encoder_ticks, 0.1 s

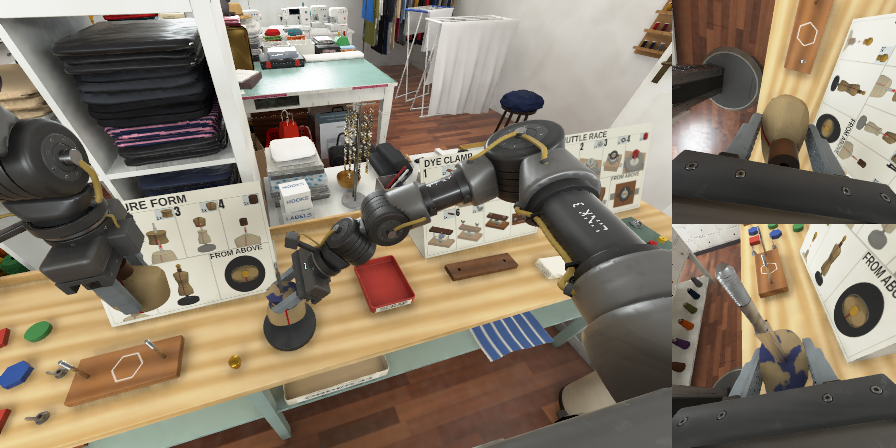R joints 91 24 -119 110 -13 0 -101, 463 33 138, -1 77 -64, 100 2 0, 47. L joints 130 33 -111 129 -71 27 97, 413 218 315, 0 0 -100, 100 5 0, 56. Torso joints 805. Base. Camera 131 -18 655, 70 -16 -69, -22 -97 0
3085,2321,695,3296,1896,2052,897,47,3533,2425,783,3516,1246,2358,3156,56,805,0,0,2048

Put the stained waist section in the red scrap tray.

3101,2324,702,3307,1888,2055,912,37,3533,2425,783,3517,1246,2358,3157,46,805,0,0,2048
